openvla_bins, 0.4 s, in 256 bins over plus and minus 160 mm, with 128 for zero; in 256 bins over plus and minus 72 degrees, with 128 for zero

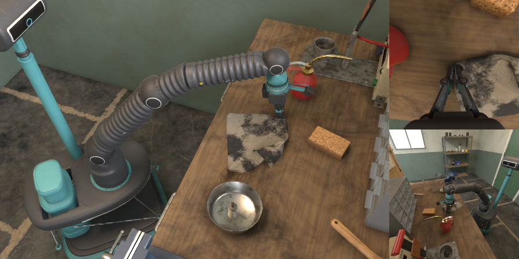R 282 -52 1254, 22 61 76, -26 79 -56, 2. Camera 1804, -5 -62 -78

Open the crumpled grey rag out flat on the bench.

130 125 125 131 138 136 0
